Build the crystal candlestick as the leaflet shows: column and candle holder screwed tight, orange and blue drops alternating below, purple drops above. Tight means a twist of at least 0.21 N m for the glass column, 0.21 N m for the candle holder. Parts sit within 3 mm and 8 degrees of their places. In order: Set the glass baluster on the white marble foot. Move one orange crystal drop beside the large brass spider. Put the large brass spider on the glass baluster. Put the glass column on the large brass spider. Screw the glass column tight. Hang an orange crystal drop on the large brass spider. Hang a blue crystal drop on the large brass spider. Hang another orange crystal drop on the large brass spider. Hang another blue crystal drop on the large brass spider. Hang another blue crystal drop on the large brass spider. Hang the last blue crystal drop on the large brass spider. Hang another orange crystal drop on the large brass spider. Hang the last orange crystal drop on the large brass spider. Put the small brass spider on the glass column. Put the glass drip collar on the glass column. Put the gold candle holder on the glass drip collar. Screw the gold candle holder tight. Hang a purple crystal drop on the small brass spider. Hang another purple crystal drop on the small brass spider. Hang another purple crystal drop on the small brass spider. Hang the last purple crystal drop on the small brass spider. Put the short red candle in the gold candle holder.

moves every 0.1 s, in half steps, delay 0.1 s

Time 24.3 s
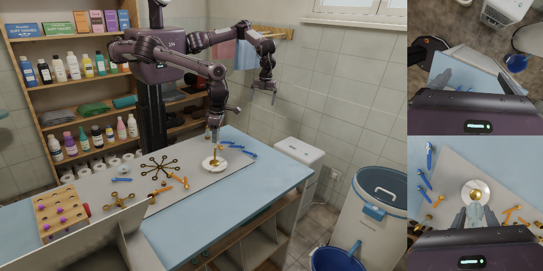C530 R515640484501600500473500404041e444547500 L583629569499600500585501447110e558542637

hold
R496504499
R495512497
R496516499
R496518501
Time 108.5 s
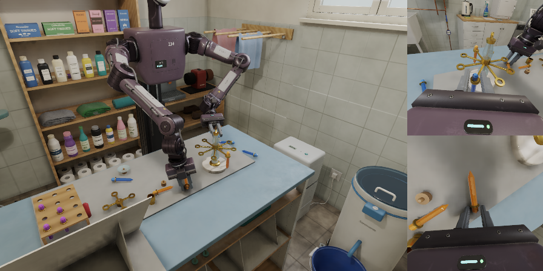C530 R485673442521598505596478516025e420571487 L519646503524534409403499475025e555583609

hold
hold
hold
hold
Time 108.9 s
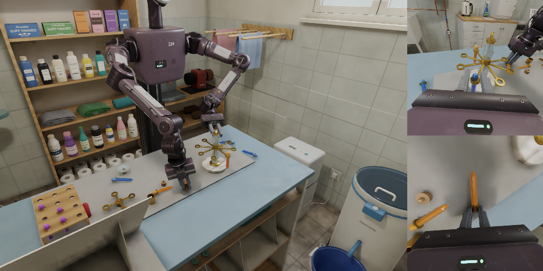C530 R485673442522597505596477516014e419571486 L519646503524534409403499475025e555583609

hold
R498496502
R494486501
R490474500
R490468500
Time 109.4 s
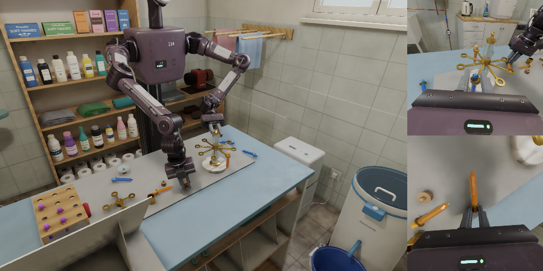C530 R485672442522597505596477516014e419570486 L519646503524534409403499475025e555583609

R492468502
R495476503
R497486503
R498492502
